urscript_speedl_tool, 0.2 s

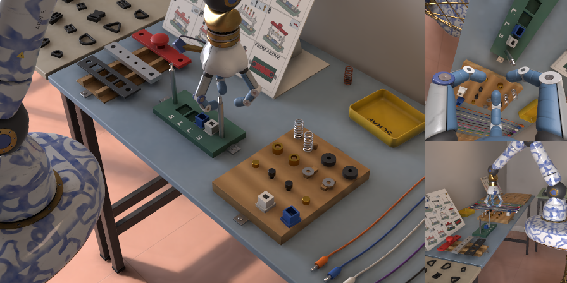R -13 844 1042, -1 100 1, 78 0 63, 39, tips 0 -27 132, 24 14 133, -24 13 133. Base. Camera 988, -3 67 74, 100 5 0

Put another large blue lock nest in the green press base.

speedl(in_tool([-0.237, -0.041, 0.024, 0.00, -0.03, 0.06]), a=5)
rq_move(186)
set_thumb([0.000, 0.000, 0.000])
set_index([0.000, 0.000, 0.000])
set_middle([0.000, 0.000, 0.000])
set_base([0.000, 0.000, 0.00])
